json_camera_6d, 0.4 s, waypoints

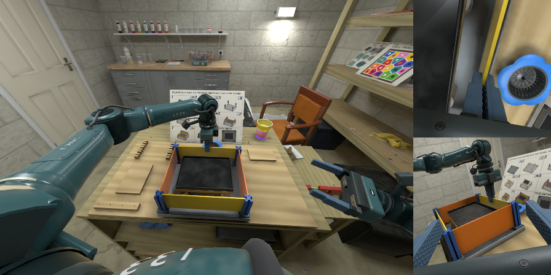R 312 111 391, -84 -39 37, 53 -52 67, 110. L 3 48 615, 0 79 61, 5 -61 79, 3. Base. Head 18 38. Camera 531, 0 -79 -62
{"right": {"position": [0.312, 0.111, 0.391], "rotation": [0.062, -0.761, -0.645, 0.533, -0.521, 0.666], "gripper": 0.110}, "left": {"position": [0.003, 0.048, 0.615], "rotation": [-0.999, -0.030, 0.042, 0.052, -0.611, 0.790], "gripper": 0.003}, "base": [0.000, 0.000, 0.000], "head": [0.317, 0.664]}

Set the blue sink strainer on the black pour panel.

{"right": {"position": [0.311, 0.097, 0.379], "rotation": [0.062, -0.761, -0.646, 0.533, -0.522, 0.666], "gripper": 0.110}, "left": {"position": [0.003, 0.038, 0.607], "rotation": [-0.999, -0.030, 0.043, 0.052, -0.611, 0.790], "gripper": 0.016}, "base": [0.000, 0.000, 0.000], "head": [0.316, 0.664]}
